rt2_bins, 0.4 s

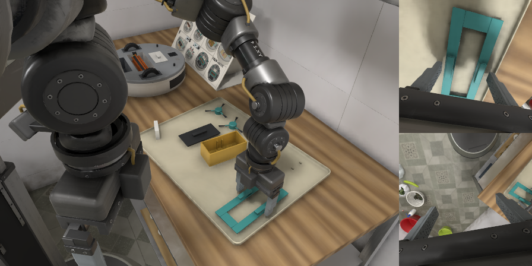R 349 -168 335, 0 0 -100, 0 100 0, 110. L 537 147 33, 0 0 -100, 75 -67 0, 86. Base. Camera 478 -370 668, -12 76 -64, 99 16 0

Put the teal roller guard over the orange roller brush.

0 128 128 128 128 128 128 0 128 127 125 128 128 128 56 128 128 128
